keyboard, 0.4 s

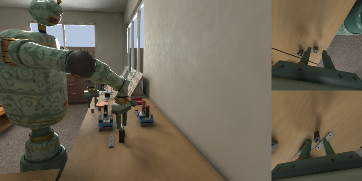R -69 342 796, 0 100 0, -49 0 -87, 40. L -338 375 1241, 0 100 0, -94 0 -35, 38. Base. Camera 1216, 0 20 98, 100 -1 0

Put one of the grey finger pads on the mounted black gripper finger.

L> d1 f4 s1
